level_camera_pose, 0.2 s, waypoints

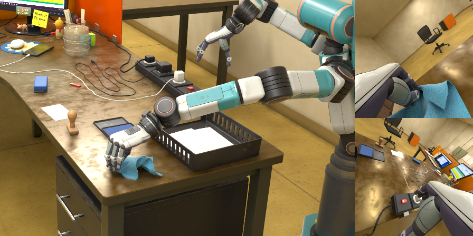R 169 687 2069, 0 100 0, -96 0 27, 93, tips 15 -10 122, 21 103 119, 4 105 123, -13 105 119, -28 101 98. L -142 831 1506, -30 94 -17, 82 34 46, 0, tips 15 -42 122, 20 -56 121, 4 -56 123, -12 -51 120, -28 -53 107. Camera 858, 2 41 91, 100 -5 0
R542672767500600500404500527093t500500500i500500500m500500500r500500500l500500500 L465708626470594483582534546000t500500500i500500500m500500500r500500500l500500500

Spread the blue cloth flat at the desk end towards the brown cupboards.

R542672767500600500404500526093 L466707627466592480580539546024t499513500i501489502m500489500r500486500l501487501
